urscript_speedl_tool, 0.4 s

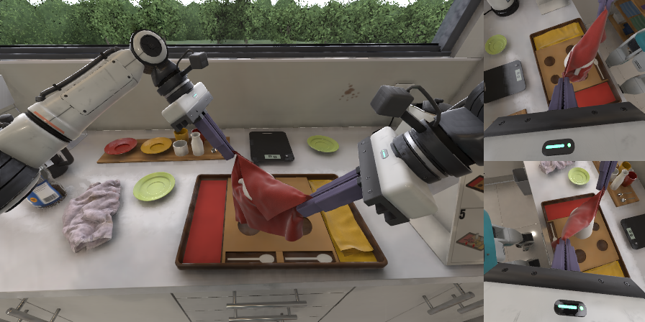R 117 280 214, -52 83 22, 38 0 92, 2. L -33 279 377, 55 82 -11, -19 0 -98, 2. Base. Head -3 39. Camera 468, 0 63 78, 100 0 0

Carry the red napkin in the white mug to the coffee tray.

speedl(in_tool([-0.045, 0.036, 0.032, 0.00, 0.00, 0.00]), a=5) # right
rq_move(255) # right
speedl(in_tool([-0.008, -0.031, 0.056, 0.00, 0.00, 0.00]), a=5) # left
rq_move(255) # left
set_base([0.000, 0.000, 0.000])
set_head([0.00, 0.00])
